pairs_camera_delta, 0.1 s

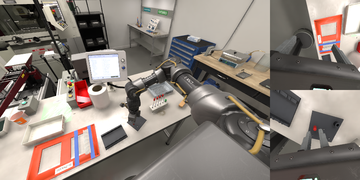R -10 220 728, 0 73 68, 21 -67 71, 24. L -535 255 279, 0 72 69, -2 -69 72, 110. Base. Camera 725, 0 -73 -69

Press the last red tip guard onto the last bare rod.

R: position x=+0 y=+18 z=+18 | L: position x=+0 y=+0 z=+0 | base forward=+0 left=+0 turn_left=+0.0
